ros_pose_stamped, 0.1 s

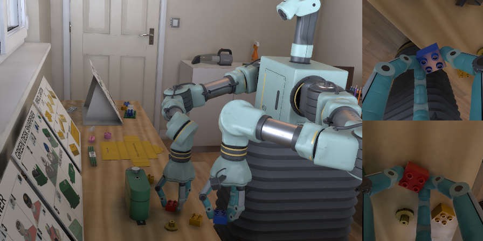R 422 144 21, 0 0 -100, -91 42 0, 19, tips 0 -36 147, 6 5 146, -6 6 146. L 349 380 125, 0 0 -100, 99 -17 0, 20, tips 0 35 147, 7 -7 146, -5 -8 148. Base. Camera 636 1161 598, -19 -94 -29, -98 18 7
right_pose: {position: {x: 0.4217, y: 0.1443, z: 0.0206}, orientation: {x: 0.536, y: -0.844, z: 0.001, w: 0.002}}
right_gripper: {position: 0.0193}
right_thumb: {thumb_x: 0.0000, thumb_y: -0.0365, thumb_z: 0.1471}
right_index: {index_x: 0.0062, index_y: 0.0053, index_z: 0.1456}
right_middle: {middle_x: -0.0056, middle_y: 0.0062, middle_z: 0.1464}
left_pose: {position: {x: 0.3494, y: 0.3797, z: 0.1253}, orientation: {x: -0.765, y: -0.644, z: 0.000, w: 0.000}}
left_gripper: {position: 0.0200}
left_thumb: {thumb_x: 0.0000, thumb_y: 0.0347, thumb_z: 0.1465}
left_index: {index_x: 0.0068, index_y: -0.0072, index_z: 0.1463}
left_middle: {middle_x: -0.0053, middle_y: -0.0077, middle_z: 0.1477}
base: {forward: 0.0000, left: 0.0000, turn_left: 0.000}

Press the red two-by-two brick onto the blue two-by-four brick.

right_pose: {position: {x: 0.4217, y: 0.1442, z: 0.0262}, orientation: {x: 0.536, y: -0.844, z: 0.001, w: 0.002}}
right_gripper: {position: 0.0043}
right_thumb: {thumb_x: 0.0000, thumb_y: -0.0190, thumb_z: 0.1423}
right_index: {index_x: -0.0069, index_y: -0.0035, index_z: 0.1369}
right_middle: {middle_x: 0.0077, middle_y: -0.0045, middle_z: 0.1366}
left_pose: {position: {x: 0.3494, y: 0.3798, z: 0.1253}, orientation: {x: -0.765, y: -0.644, z: -0.001, w: 0.001}}
left_gripper: {position: 0.0049}
left_thumb: {thumb_x: 0.0000, thumb_y: 0.0180, thumb_z: 0.1408}
left_index: {index_x: -0.0016, index_y: 0.0036, index_z: 0.1401}
left_middle: {middle_x: 0.0034, middle_y: 0.0043, middle_z: 0.1412}
